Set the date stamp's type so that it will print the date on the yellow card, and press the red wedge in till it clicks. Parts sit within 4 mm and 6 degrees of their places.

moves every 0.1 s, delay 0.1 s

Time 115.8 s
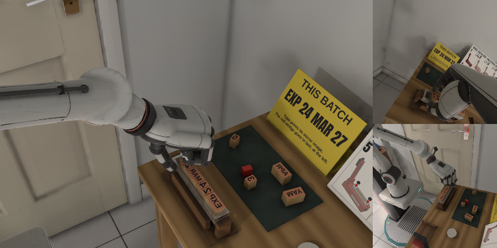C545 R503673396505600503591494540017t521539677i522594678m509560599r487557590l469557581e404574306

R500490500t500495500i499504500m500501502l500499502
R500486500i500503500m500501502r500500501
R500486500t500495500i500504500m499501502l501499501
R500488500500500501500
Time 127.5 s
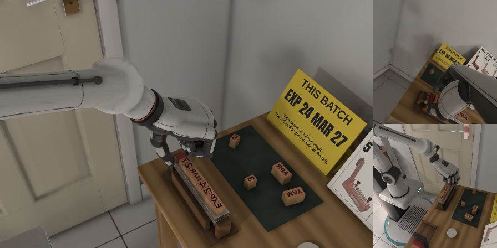C545 R502673400499600500589501546018t522538676i521595678m509560601r486556590l469556582e408572310

Rm500501502r499500502
Rm500501502r499501502l501499501
R500498500r500501502
R500495500m500501502
R500491499m500502502
R500488499
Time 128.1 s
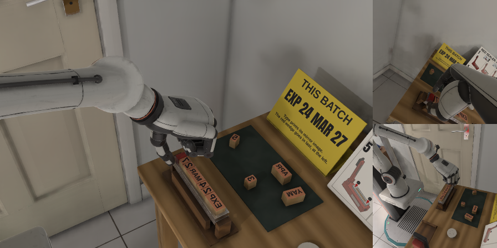C545 R502672400499600500589501546018t522538676i521595678m509560604r486557593l470555585e407572310

R500487499
R499487499
R500490499
R501494500
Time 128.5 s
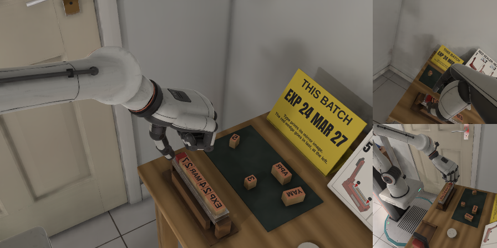C545 R502666400500600500589500546019t522538676i522595678m509562606r486557594l470555585e406573308

hold
R500499499
hold
hold
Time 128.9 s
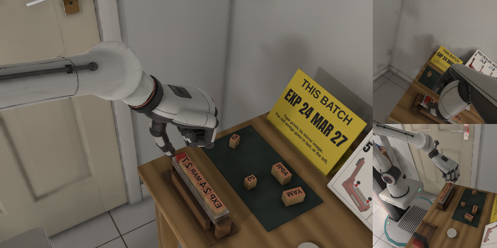C545 R502665400499600500589501546019t522538676i522595678m509562606r486557594l470555585e406573308

Ri499500500
Rt521507500i499516501m500499506r500500502
Rt555534489i501554495m498513543r499501524l500499506
Rt569561467i508585478m494573572r494538569l495511541
Rt549579445i513581465m494637543r486611565l482559563
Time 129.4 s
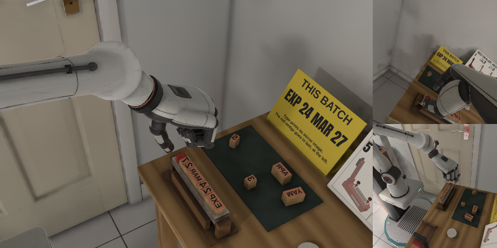C545 R502665400499600500589501546020t547548676i521616679m508561620r486556600l470555586e406573308

Rt503579437i513551467m500633497r491638520l468607535
Rt482552459i510523480r495606476l477599498
Rt488521482i504506495m503522484r502533483l492546485
Rt497499502i497485515m500499500r501503497l500513490
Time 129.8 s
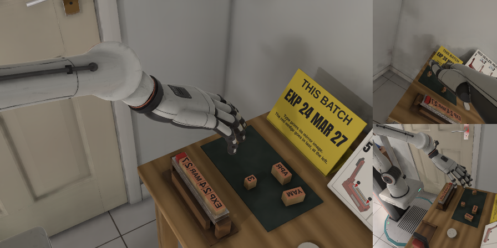C545 R502665400499600500589500546040t587642608i536699642m506707656r475692652l442653639e406573308

Rt499479515i487443537m498440526r501470517l501492505
Rt486460520i487400538m500374504r505402514l509448516
Rt469444512i493391518m503367452r509369466l522400490
Rt454438494i499428501m504419434r509401430l523408451
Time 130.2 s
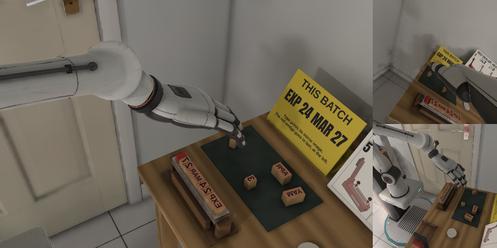C545 R502665400499600500589501546013t581634617i527664670m505673674r476677659l443658635e406573308

Rt466457491i501471496r505463436l507449443
Rt481480493i500496499l506490463
Rt491494497i501496499m500499497r500500492l505500491
Rt497497498i501493498m500499497l502501495
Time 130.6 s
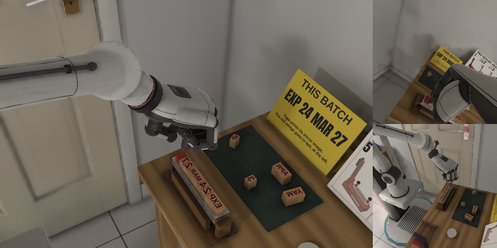C545 R502665400500600500589500546000t534566616i523575679m509562612r486557597l466554590e406573308

R500501500t498498498i500496499m500500494
R499502500t498498499i500496499
R498503499
R497505498
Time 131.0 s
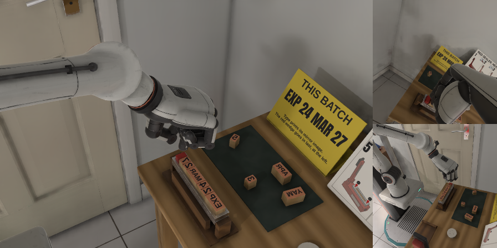C545 R502665400499600500589501546000t530564614i524570677m509561607r486557594l468555585e406573308

R497506498
R497505498
R498503498
R499502499
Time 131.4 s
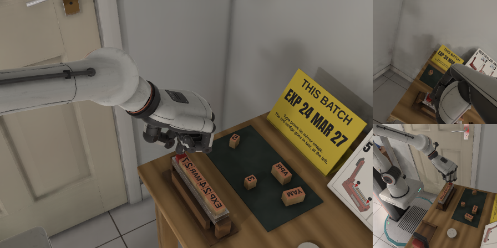C545 R501668399499600500589501546000t530563614i524568677m509561606r486557594l468555585e405573308

hold
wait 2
R500500499
R500501499
R501501499
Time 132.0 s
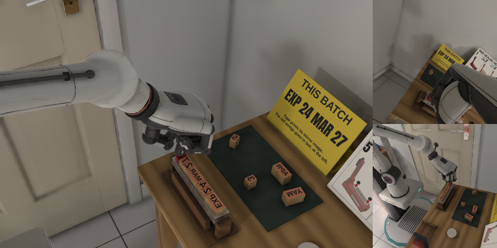C545 R501668399499600500589501546000t530563614i524568677m509561606r486557594l468555585e405573308

R501501499
R501502499
R500502499
R499503499
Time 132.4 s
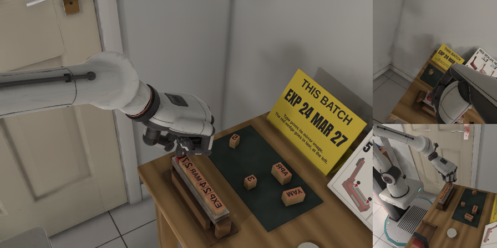C545 R501669399499600500589500546000t530563614i524567677m509561606r486557594l468555585e406573308

R499504499i500499500
hold
R499504499i500501500
R499504499
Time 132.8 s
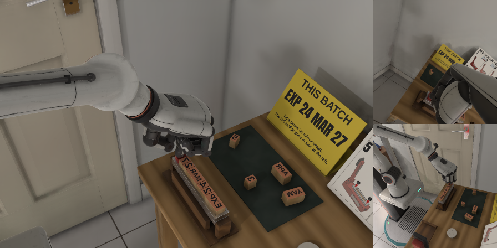C545 R501670399500600500589500546000t530562614i525567676m509561606r486557594l468555585e405573308

R498504499
Ri499503501
Ri499504501
hold
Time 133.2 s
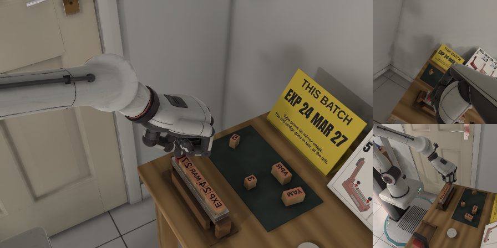C545 R501670399500600500589500546000t529562614i525566676m509561606r486557594l468555585e405573308

Ri499504501
R499504499i499505502
hold
R499505499
R500506499
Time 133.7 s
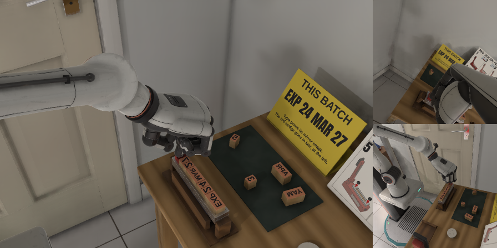C545 R501669399500600501589500546000t530562614i524567677m509561606r486557594l468555585e405573308

R500507499i500503501
R499508498
R499508498i499505502
hold
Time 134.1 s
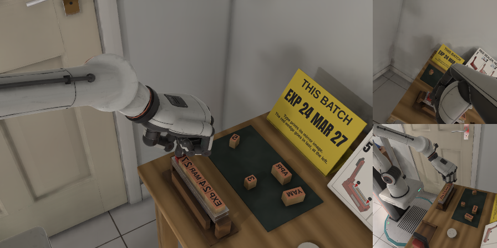C545 R501670399500600501589499546000t530562614i525567676m509561606r486557594l468555585e406573308

Ri499505501
Ri499506502
hold
Ri499507502
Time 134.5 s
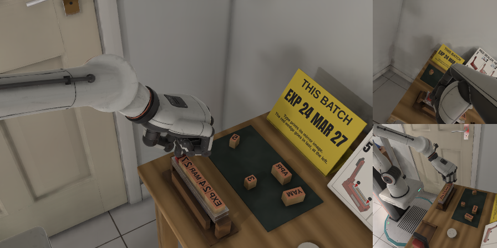C545 R501670400500600501589499546000t530562614i525566676m509561606r486557594l468555585e406573308

Ri498507502
Ri498508502
R500507498
hold
R500506498i498509503
R499505498i498510503
Ri498510503
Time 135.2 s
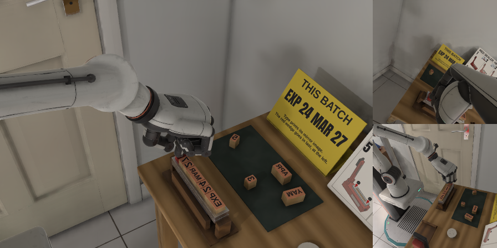C545 R501670399500600501589500546000t530562614i525566676m509561606r486557594l468555585e406573308

R500505499
R500504499i498509503
R500503499
R500502499
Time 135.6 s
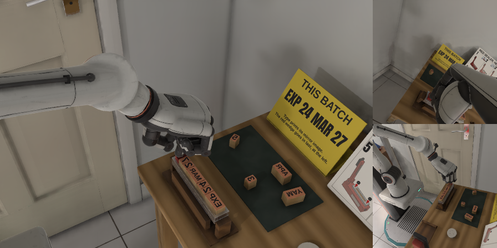C545 R501669399500600501589500546000t530562614i524568677m509561606r486557594l468555585e405573308

R499501499i498511503
R499500499i498511503
R500499500i498511503
R501497500
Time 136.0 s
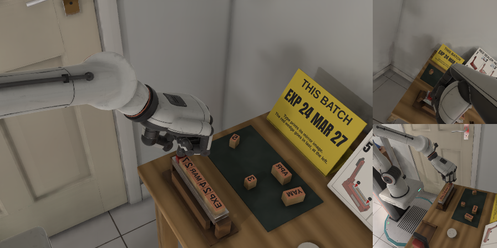C545 R500669399499600500589500546000t530562614i523575679m509561606r486557594l468555585e405573307

R501495500i499504501
R501492500i500497499
R501490500i501495499
R501490499i501494499
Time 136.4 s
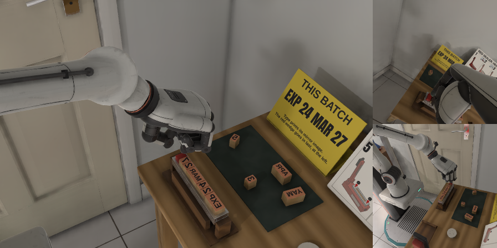C545 R501667399499600500589500546000t530562614i522580680m509561606r486557594l468555585e405573307

R500491500
R500493500i501492498
R500496499
R500498499
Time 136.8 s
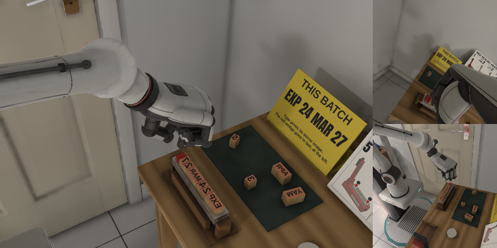C545 R501663399500600500589500546000t530562614i524571678m509561606r486557594l468555585e404573307

hold
Ri500499500
hold
hold
Rt500501506i498513503
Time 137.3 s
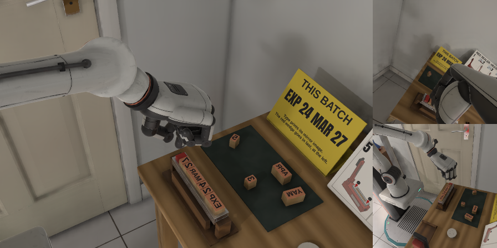C545 R501663399499600500589501546000t530562614i524567677m509561606r486557594l468555585e404574306

Rt497489541i496540507
Rt493456561i495558504l501500500
Rt493429550i499567497
Rt496438521i500545494l502500500
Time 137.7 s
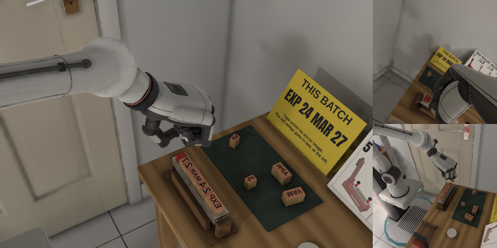C545 R501663399499600500589501546008t526551655i521601683m509561606r486557594l468555585e404573306

Rt499464501i501529494l501500500
Rt499486497
Rt499494499
hold
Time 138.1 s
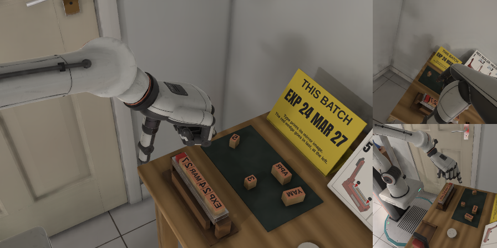C545 R501663399499600500589501546095t522487676i521646677m509561606r486557594l470555585e404573306

Rt500510501i500493501
Ri500488502
R501500499t501511501i500488501
R501500499500499500500t500507500i500494498
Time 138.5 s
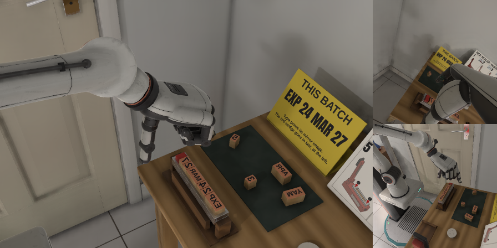C545 R501663399499600500589501546085t521493676i522637680m509561606r486557594l470555585e404573306

R500501500t500505500
Rt500505500i500495499
R500501501t500508500i500491500
R501500501500499500500t500510500i500487500
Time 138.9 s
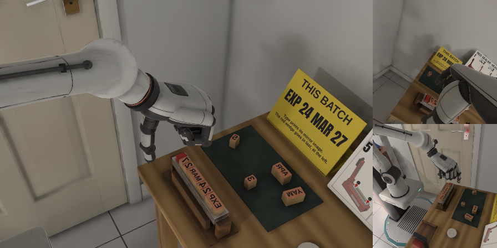C545 R501663399499600500588501547073t522501677i522630678m509561606r486557594l470555585e404573307

R501500500t500511500i500488500
Rt500510500i500488500
R500501500t500510500i500488500
R501502500t500510500i500488500
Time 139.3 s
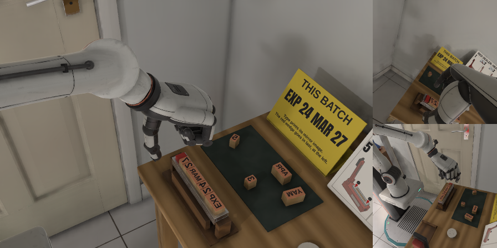C545 R501663400499600500588501548053t522514677i522614678m509561606r486557594l470555585e405573307

R501502500t500510500i500488500
R501502500t500510500i500495500
Rt500510500i500495500
R501501500t500500499i500499500
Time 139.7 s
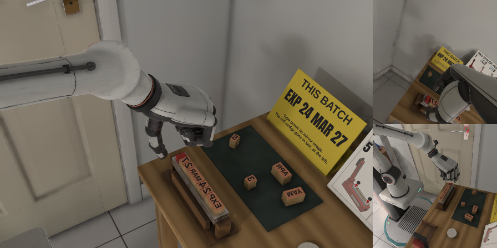C545 R501664400499600500588501548033t522526677i522600678m509561606r486557594l470555585e405573308

R501501500t500502499i500493499m500501498r500500499l501500499
R501502500t500502500i500498500m500501500r500501500
R501502500i499498500r500500501
Rt500504500m500500501r500500501
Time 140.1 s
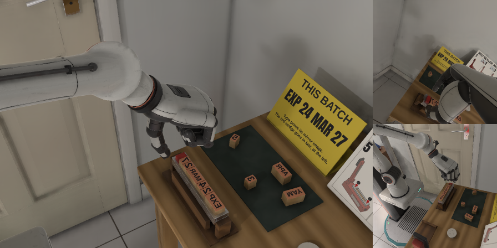C545 R502665400499600500588501548027t522530676i522596678m509562604r486557593l470555584e406573308

R500501500t500505500
R500502500t500503499i500496499m500500499r500500499
R500503500t500501500i500499500m500500501r500500499
R500502499t500501500i500498500m500500501
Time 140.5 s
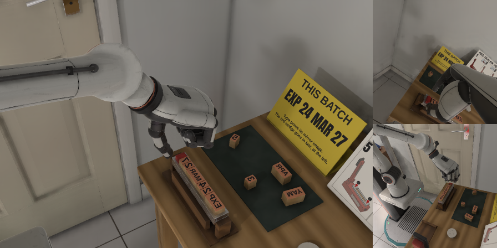C545 R502666400499600500588501548022t522536676i521597678m509562605r486557594l470555584e406573309

R500502499t500504499i500495499m500500498r500500498l500501498
R500503499t500499500i500499500m500501500r500500501l500500501
R500504499t500503500i500497500m500500499r500500499l500501500
R500503499t499499501i499503501m500500502r500500501l500500502
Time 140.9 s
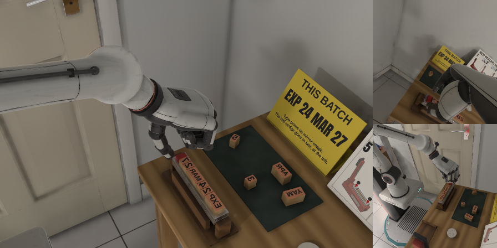C545 R502667400499600500588501548018t522538676i522593677m509562604r486557592l470556583e406573309

R500503500t500501500i500498499m500500501l501500500
R500504500t500499500i500502500l500499501
R500504499i500501500
R500504499
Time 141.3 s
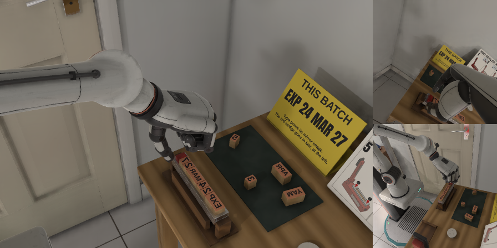C545 R502669400499600500588501548019t522538676i522594678m509562605r486557593l470555584e407573309

R500503499t500501500i500499500l501500500
R500503499t500505499i500495499m500500497r500501498l501501498
R500503499t500501500i500499500m499500500r500500501l501500500
R500503500i499501500m500500501r500500501
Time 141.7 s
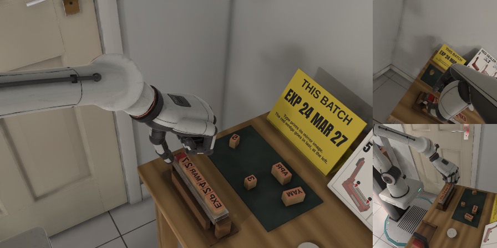C545 R502671400499600500588501548019t522538676i522595678m509562605r486557593l470555585e407573310

R500503500t500499500i499500500r500500501
Rt500499500i500501500
R500501499
R500501499t500499501i500501500
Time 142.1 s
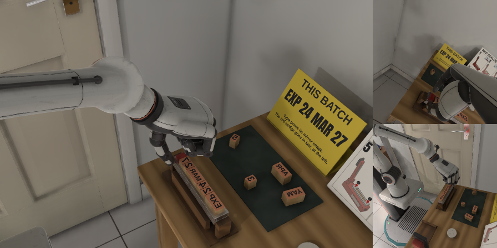C545 R502672400499600500588501548018t522539676i522594678m509562605r486557594l470555585e408572310

Rt500500501
R500500500
hold
hold
hold
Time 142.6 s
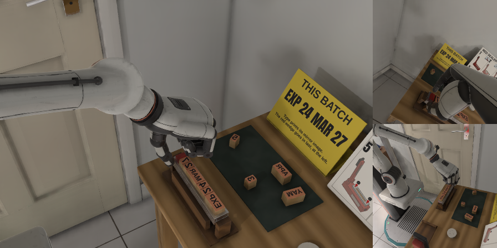C545 R502673400499600500588501548018t521539677i522595678m509562606r486557594l470555585e408572310

Rt500506500i500496500
hold
Rt500506500i500496500
Rt500505500i500496500
Rt500500499i500496500
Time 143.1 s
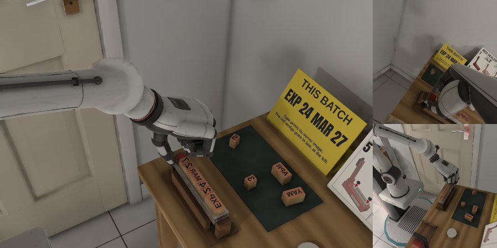C545 R502673400499600500588501548011t522544677i522591678m509562606r486557594l470555585e408572310

Ri500496500
Ri500495500
Ri500499500
Rt500504500i500497499m500500498r500500498l500501498
Rt500506499i500496498m500499495r500500496l500500496
